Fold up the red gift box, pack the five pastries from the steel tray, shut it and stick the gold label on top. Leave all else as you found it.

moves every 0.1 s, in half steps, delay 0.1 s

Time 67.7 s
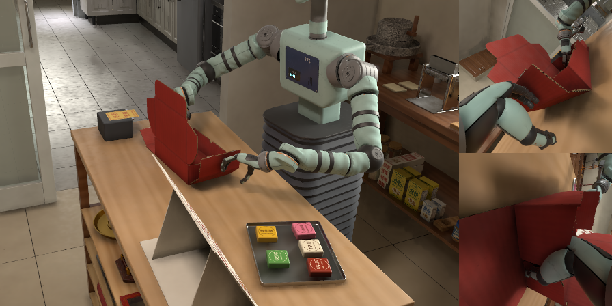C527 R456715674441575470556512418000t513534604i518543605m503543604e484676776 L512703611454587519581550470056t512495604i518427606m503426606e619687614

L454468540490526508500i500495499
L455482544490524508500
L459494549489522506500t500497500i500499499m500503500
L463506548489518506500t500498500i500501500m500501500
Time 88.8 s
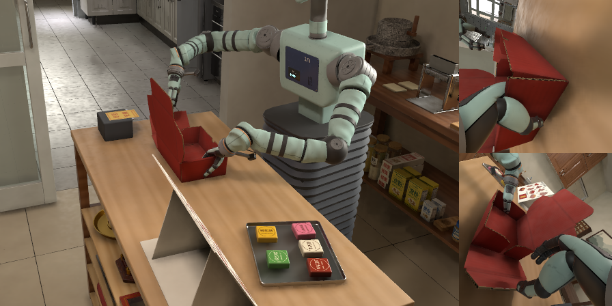C527 R456687708492597475487474404043t513511604i518566605m503566605e486652810 L491716629460587472555498416003t506467603i514452602m503450603e591682616

R497524562474518490500
R496542558479514492500i500502500m500502500
R490566547488508495500
R490562533495504497500
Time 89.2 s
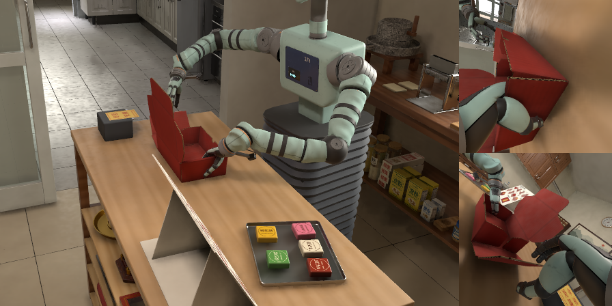C527 R455693721494590458474458413047t513510604i518569605m503569605e497654823 L491716629460587471555498416003t506467603i514452602m503450603e591682616

R494530515
hold
hold
hold
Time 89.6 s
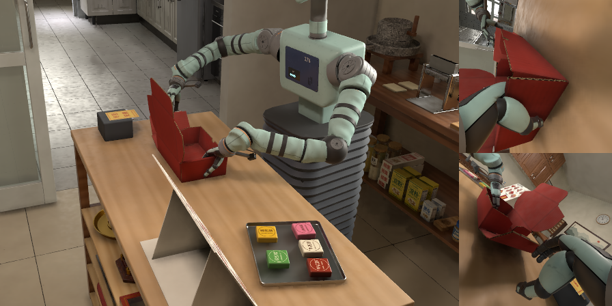C527 R454702726495589456472456415048t513509604i518570605m503570605e501662825 L491716629460587471555498416003t506467603i514452602m503450603e591682616

hold
hold
R501498496
hold
R499498496
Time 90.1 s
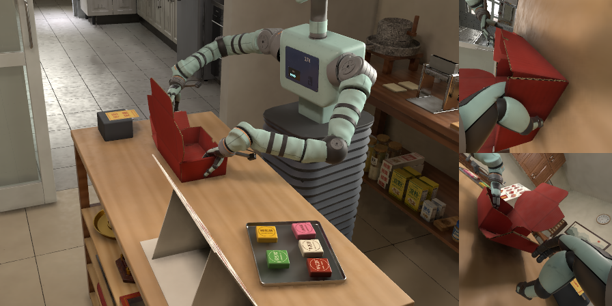C527 R454701726495590456472456415048t513509604i518570605m503570605e501662825 L491716629460587471555498416003t506467603i514452602m503450603e591682616

hold
hold
R509522482
R516542465497500499500t500498500i500502500m500502500
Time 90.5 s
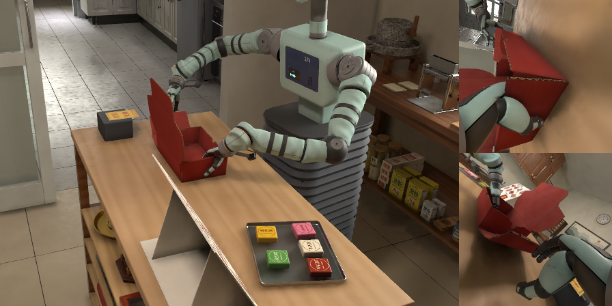C527 R454701726495590456472456415048t513509604i518570605m503570605e500662824 L491716629460587471555498416003t506467603i514452602m503450603e591682616

R520530451496498501500
R524510444496498506500t500498500e483514474
R523488442495494510500t500496500i500504500m500504500e479504475
R519470443495488512500t500498500i500502500m500502500
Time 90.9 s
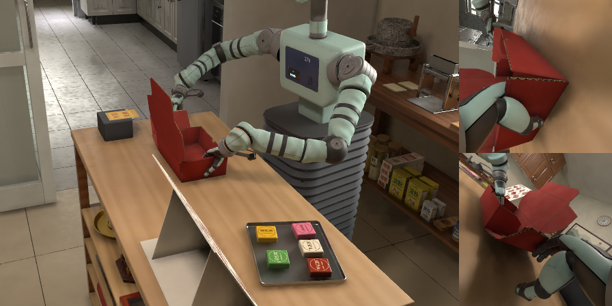C527 R458708716494588453473454416051t513508604i518571605m503572605e498667819 L491716629460587471555498416003t506467603i514452602m503450603e591682616

R512460446497484511500t500495500i500505500m500504500
R508456447499478511500i500505500
R509464444501474510500
R511472437500474513500t500499500
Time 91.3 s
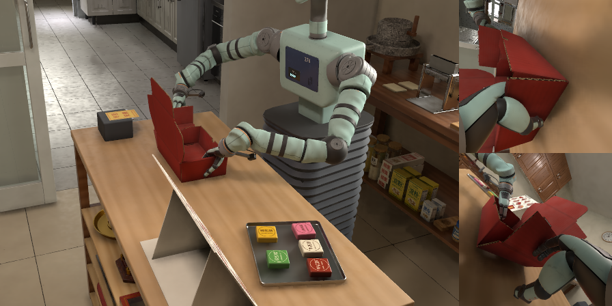C527 R460701704492587451488450414059t513503604i517574605m503575605e493668812 L491716629460587472555498416003t507467603i514452602m503450603e591682616

R515484436500476513500
R519496437500478513500t500504500i501499500m500497500
R519506443500482513500t500507500i500497500m500498500
R516514451501486515500t501518500i500490500m500495500
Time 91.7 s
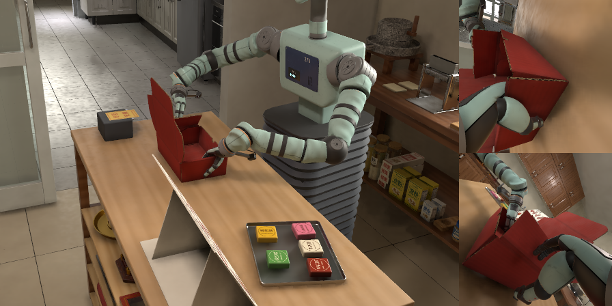C527 R463697690493586449509450414060t513503604i517576605m503576605e488672800 L491716629460587472555498416003t507467603i514452602m503450603e591682616

R511518463504488513500t502529496i500482499m500490499
R507518477509492514500t502531493i500479497m500487498
R505520484516492518500t502528489i500477494m500485497
R504522486523492520500t499486502i501503500m500500501
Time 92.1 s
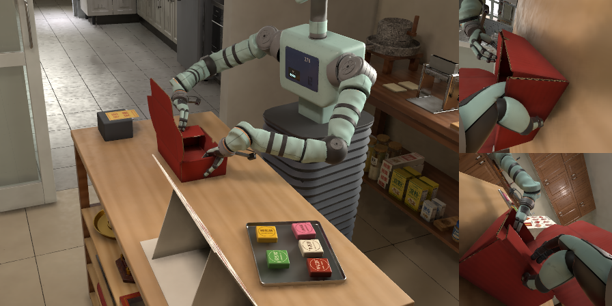C527 R466701683489586451522454414026t513525603i517562605m503565604e486675792 L490716629460587471555497417003t506467603i514452602m503450603e590682616

R503534484524492524500t500482503i501507501
R503550482523492524500t500480503i502508502
R499556492516492524500t500490501
R496562501508494525500t500506500i502501500m501500501
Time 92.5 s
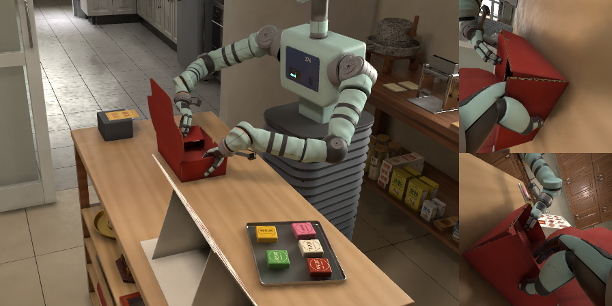C527 R466704680476589462534471411047t513512605i517572605m502569604e483671787 L491716629460587471555497417003t506467603i514452602m503450603e590682616

R494560506502500518500t500511499i501494500m502497501
R491554505502506514500t500512498i502489501m503493501
R489546504505506509500
R487542504509504501500
